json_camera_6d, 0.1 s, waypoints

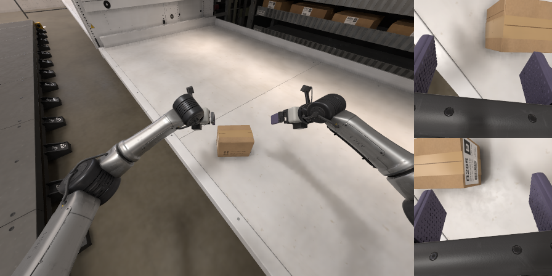R 328 -76 622, -22 8 97, 98 1 22, 94. L -25 -72 623, 19 8 98, 98 -3 -18, 94. Base. Head 0 50. Camera 722, 0 -64 -77
{"right": {"position": [0.328, -0.076, 0.622], "rotation": [-0.011, -0.996, 0.084, 0.976, 0.007, 0.217], "gripper": 0.094}, "left": {"position": [-0.025, -0.072, 0.623], "rotation": [-0.018, -0.996, 0.085, 0.982, -0.033, -0.185], "gripper": 0.094}, "base": [0.000, 0.000, 0.000], "head": [-0.001, 0.879]}

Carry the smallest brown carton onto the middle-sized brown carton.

{"right": {"position": [0.328, -0.068, 0.631], "rotation": [-0.011, -0.996, 0.083, 0.976, 0.008, 0.216], "gripper": 0.094}, "left": {"position": [-0.025, -0.065, 0.632], "rotation": [-0.018, -0.996, 0.084, 0.982, -0.033, -0.184], "gripper": 0.094}, "base": [0.001, 0.000, -0.001], "head": [0.002, 0.879]}
